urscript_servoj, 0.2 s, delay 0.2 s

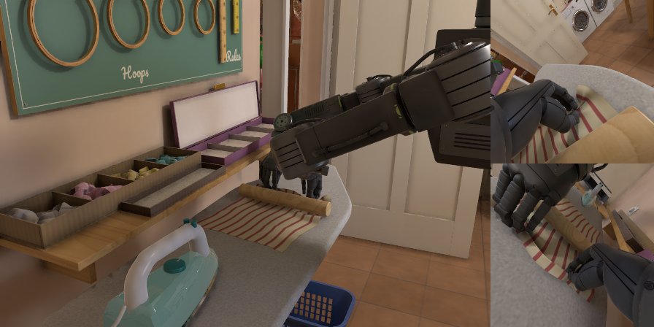R joints 67 31 -92 41 130 -65 -97, 582 -214 892, 0 4 -100, -1 100 4, 0, tips 11 43 100, 18 47 105, 0 47 105, -10 41 103, -24 42 92. L joints 62 0 -93 68 82 -41 -28, 442 -180 890, 0 -3 -100, 0 100 -3, 7, tips 14 -35 99, 18 -52 103, 3 -58 104, -11 -58 102, -23 -59 92. Torso joints 828. Base. Camera 37 911 1366, 48 -82 -30, -87 -50 0
servoj([1.1772, 0.5377, -1.6002, 0.7228, 2.2700, -1.1384, -1.6940]) # right
rq_move(255) # right
set_thumb([0.011, 0.043, 0.100]) # right
set_index([0.018, 0.047, 0.105]) # right
set_middle([0.000, 0.047, 0.105]) # right
set_ring([-0.010, 0.041, 0.103]) # right
set_little([-0.024, 0.042, 0.092]) # right
servoj([1.0751, -0.0011, -1.6256, 1.1795, 1.4287, -0.7173, -0.4926]) # left
rq_move(232) # left
set_thumb([0.014, -0.035, 0.099]) # left
set_index([0.018, -0.052, 0.103]) # left
set_middle([0.003, -0.058, 0.104]) # left
set_ring([-0.011, -0.058, 0.102]) # left
set_little([-0.023, -0.059, 0.092]) # left
set_torso([0.828])
set_base([0.000, 0.000, 0.0000])

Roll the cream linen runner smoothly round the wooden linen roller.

servoj([1.1761, 0.5347, -1.6001, 0.7161, 2.2701, -1.1397, -1.6961]) # right
set_thumb([0.019, 0.072, 0.077]) # right
set_index([0.016, 0.021, 0.091]) # right
set_middle([0.004, 0.033, 0.099]) # right
set_ring([-0.011, 0.041, 0.102]) # right
servoj([1.0672, 0.0168, -1.6221, 1.1917, 1.4340, -0.7122, -0.5044]) # left
rq_move(255) # left
set_thumb([0.014, -0.043, 0.098]) # left
set_index([0.018, -0.045, 0.102]) # left
set_middle([0.003, -0.051, 0.103]) # left
set_ring([-0.011, -0.052, 0.102]) # left
set_little([-0.023, -0.053, 0.092]) # left
